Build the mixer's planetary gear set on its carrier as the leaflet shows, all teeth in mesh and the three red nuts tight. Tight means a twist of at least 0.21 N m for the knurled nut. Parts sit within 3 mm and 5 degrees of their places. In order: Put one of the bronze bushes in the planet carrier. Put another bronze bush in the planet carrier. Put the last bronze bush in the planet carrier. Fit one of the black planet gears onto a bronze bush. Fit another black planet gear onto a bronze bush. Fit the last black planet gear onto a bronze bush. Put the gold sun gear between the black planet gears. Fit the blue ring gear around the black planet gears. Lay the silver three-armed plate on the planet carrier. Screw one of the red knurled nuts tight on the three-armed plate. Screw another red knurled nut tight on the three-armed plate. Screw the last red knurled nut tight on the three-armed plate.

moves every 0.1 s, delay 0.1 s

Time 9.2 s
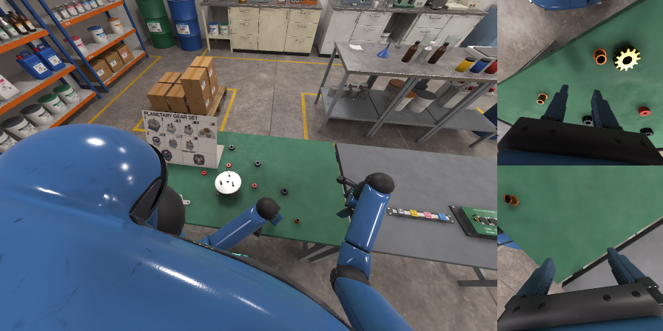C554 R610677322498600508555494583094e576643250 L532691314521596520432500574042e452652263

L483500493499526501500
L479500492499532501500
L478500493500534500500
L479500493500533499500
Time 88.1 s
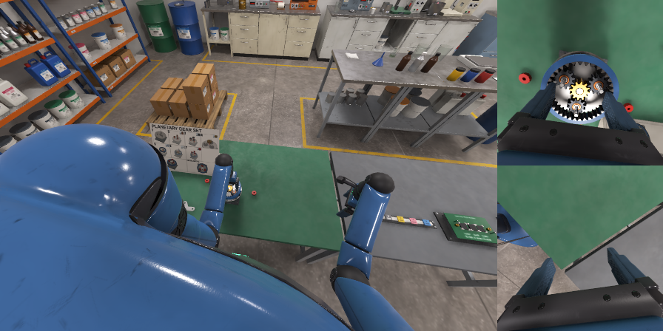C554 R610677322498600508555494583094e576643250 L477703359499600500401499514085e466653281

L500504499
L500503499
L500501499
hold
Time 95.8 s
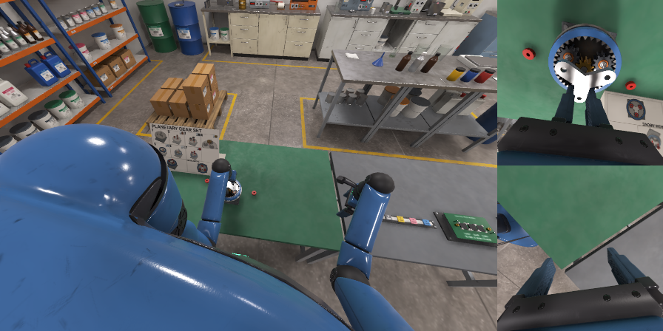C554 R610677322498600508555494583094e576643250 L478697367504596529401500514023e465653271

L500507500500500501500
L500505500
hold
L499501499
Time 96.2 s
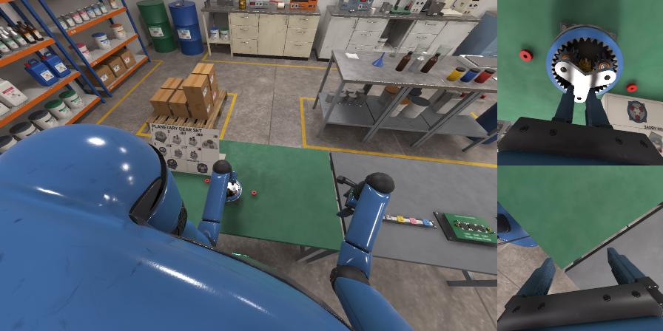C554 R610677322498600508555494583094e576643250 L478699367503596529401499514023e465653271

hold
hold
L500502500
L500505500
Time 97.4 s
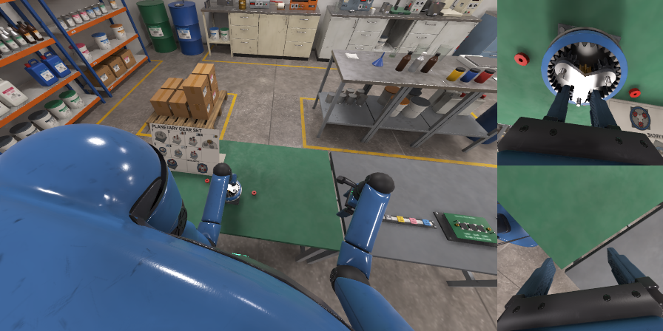C554 R610677322498600508555494583094e576643250 L478704367504596529401500514038e465653271

hold
L500498500
L500491500
L502484499500500500519
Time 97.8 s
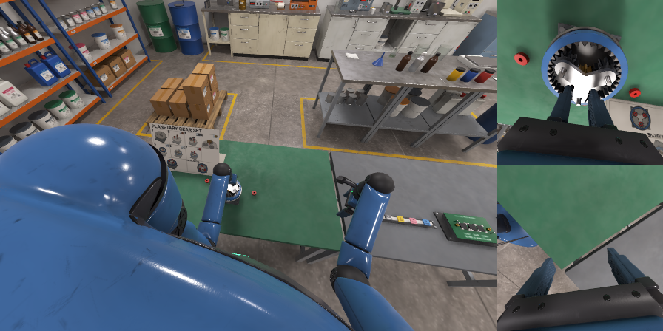C554 R610677322498600508555494583094e576643250 L478704367504596529401500514031e465653271

L507483499499501501500
L513486498497503501500
L524492497494505502500
L535498496491507503500
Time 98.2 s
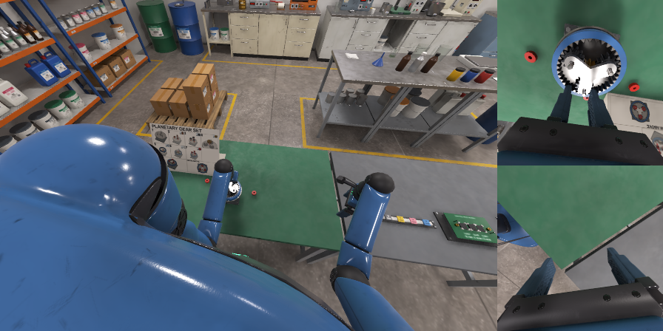C554 R610677322498600508555494583094e576643250 L481698366504596527401499516035e465653273

L541504494489509503500
L543509493489510503500
L539517493490510502500
L532524492492510501500
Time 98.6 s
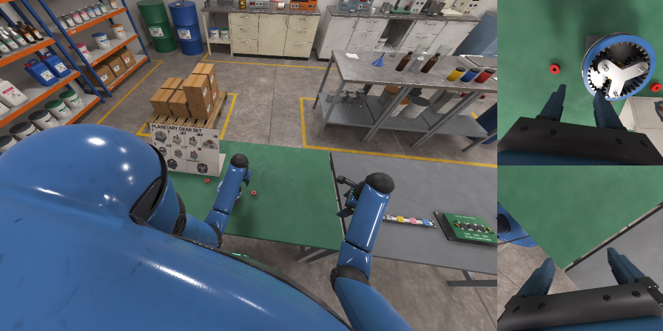C554 R610677322498600508555494583094e576643250 L498699364501599512404498528050e469652282

L525533492494510501500
L518537492495509501500
L512530494497507500500
L507520496498505499500
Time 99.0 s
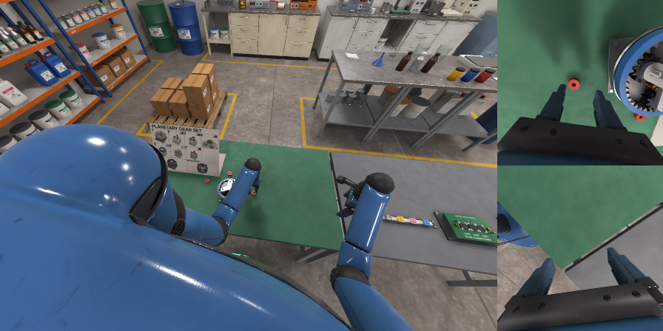C554 R610677322498600508555494583094e576643250 L509713360499600502409499542050e474651288

L503511498
L501503499500501500500
hold
hold
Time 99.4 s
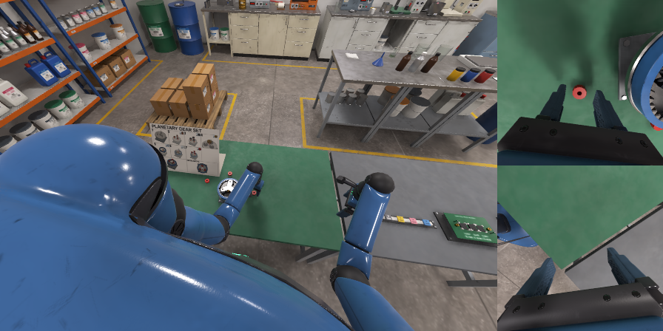C554 R610677322498600508555494583094e576643250 L511718359500600500411500547050e475651289

L501506502
L502513504
L501515503
L501513501500500500472
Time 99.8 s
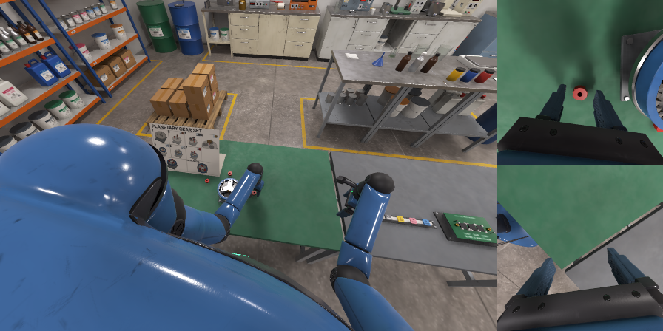C554 R610677322498600508555494583094e576643250 L512721360500600500412500547050e475650290

L500507500
hold
hold
hold
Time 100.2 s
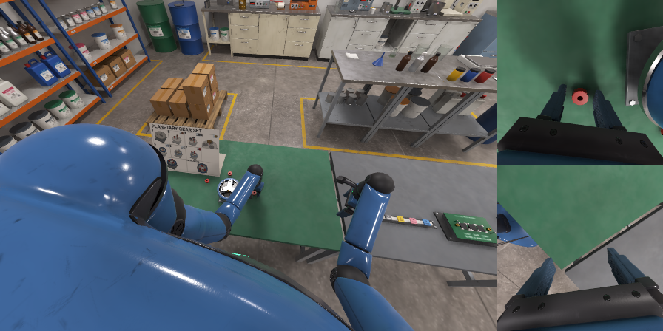C554 R610677322498600508555494583094e576643250 L512725361500600500412500547042e476650291

L500500500
L500498500
L500490500500499500495
L499480500500496500500
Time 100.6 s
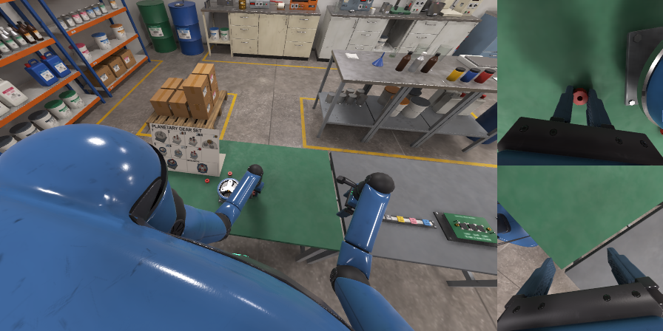C554 R610677322498600508555494583094e576643250 L512724361500600500412500547027e476650291

L495473501500486500500
L490472502500475500500
L488476503500470500500
L488481503500468500500
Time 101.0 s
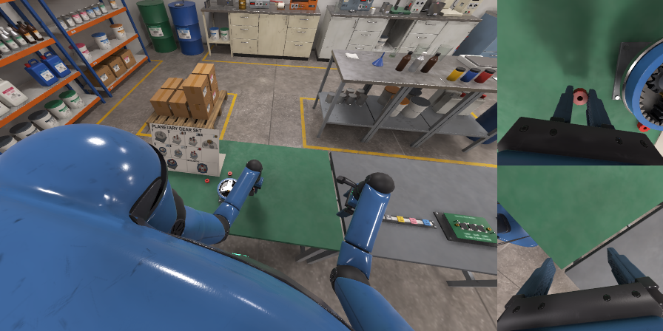C554 R610677322498600508555494583094e576643250 L510714361500600500404500527026e474651290

L488484503500468500500
L488485503500468500500
L488486502500468500500
L488486502500468500500
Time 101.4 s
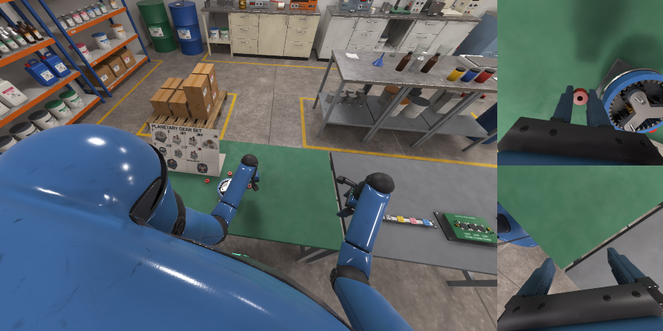C554 R610677322498600508555494583094e576643250 L504706363500600500402500479026e473651289

L488487503500468500500
L488488503499468500500
L488490503499468500500
L489492503500468500500
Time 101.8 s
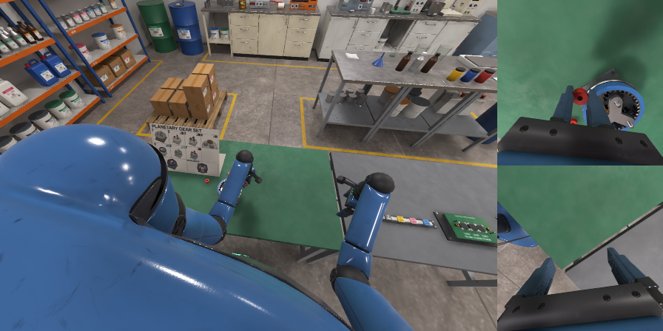C554 R610677322498600508555494583094e576643250 L499701364500600500424500435026e472651289

L488493502500468501500
L488494502500468501500
L488495503500468500500
L488496503500468500500
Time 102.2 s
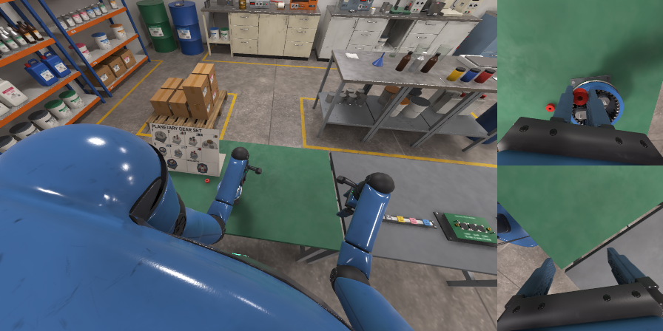C554 R610677322498600508555494583094e576643250 L494698365500600500464500407026e471651289

L488497503500468500500
L488498503500468500500
L488499503500468500500
L488499503500468501500
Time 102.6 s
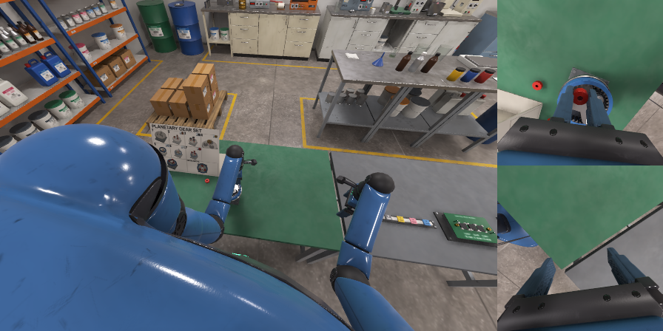C554 R610677322498600508555494583094e576643250 L489696366500600500512499401026e470651290

L488499502500468501500
L488500502501468500500
L488501502501468500500
L488502503500469500500
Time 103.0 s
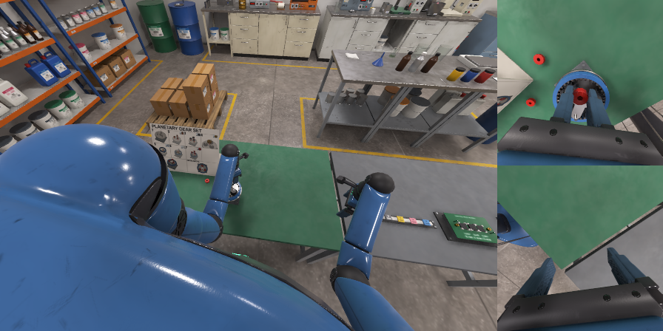C554 R610677322498600508555494583094e576643250 L483696367500600500557500418026e468651290

L490502503500472500500
L492501502500477500500
L494501501500484500500
L496500500500491500500
